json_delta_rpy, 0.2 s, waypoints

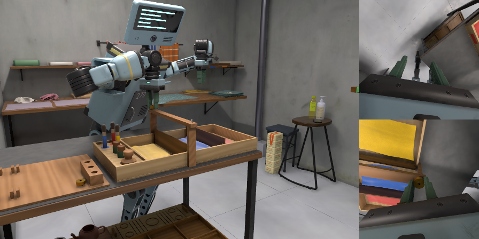R 339 -323 179, 0 0 -100, -98 21 0, 26. L 402 165 257, 0 0 -100, -2 -100 0, 60. Base. Camera 927 -1371 377, -39 90 -21, 92 40 -1

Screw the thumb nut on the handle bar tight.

{"right": {"position": {"x": 0.0, "y": 0.0, "z": 2.0}, "rotation": {"roll": 0.0, "pitch": 0.0, "yaw": 0.5}, "grip": 0.37}, "left": {"position": {"x": -0.1, "y": 0.1, "z": 0.0}}, "base": {"forward": -0.1, "left": 0.1, "turn_left": 0.0}}
